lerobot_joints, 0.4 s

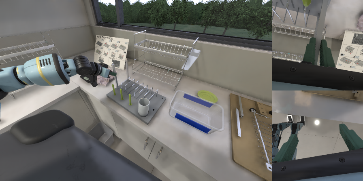R joints 123 79 -73 123 108 -111 36, 354 -381 1107, 0 0 -100, 20 -98 0, 90. L joints 111 81 -92 113 62 -39 -146, 573 406 1017, 77 -16 -61, 20 98 0, 11. Torso joints 437. Base. Head 26 43. Camera 171 37 1354, 65 33 -68, 45 -90 0
{"right_j1.pos": 123.1, "right_j2.pos": 79.0, "right_j3.pos": -72.8, "right_j4.pos": 123.4, "right_j5.pos": 107.5, "right_j6.pos": -111.1, "right_j7.pos": 36.3, "right_grip.pos": 81, "left_j1.pos": 110.7, "left_j2.pos": 80.9, "left_j3.pos": -92.1, "left_j4.pos": 112.8, "left_j5.pos": 61.6, "left_j6.pos": -38.7, "left_j7.pos": -146.3, "left_grip.pos": 10, "t1.pos": 437.1, "forward.pos": 0.0, "left.pos": 0.0, "turn_left.pos": 0.0, "pan.pos": 26.5, "tilt.pos": 43.1}

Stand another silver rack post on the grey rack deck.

{"right_j1.pos": 123.1, "right_j2.pos": 79.0, "right_j3.pos": -72.8, "right_j4.pos": 123.4, "right_j5.pos": 107.5, "right_j6.pos": -111.1, "right_j7.pos": 36.3, "right_grip.pos": 81, "left_j1.pos": 109.9, "left_j2.pos": 80.9, "left_j3.pos": -92.2, "left_j4.pos": 112.9, "left_j5.pos": 60.2, "left_j6.pos": -38.0, "left_j7.pos": -144.5, "left_grip.pos": 0, "t1.pos": 437.2, "forward.pos": 0.0, "left.pos": -0.2, "turn_left.pos": 0.0, "pan.pos": 26.5, "tilt.pos": 43.1}
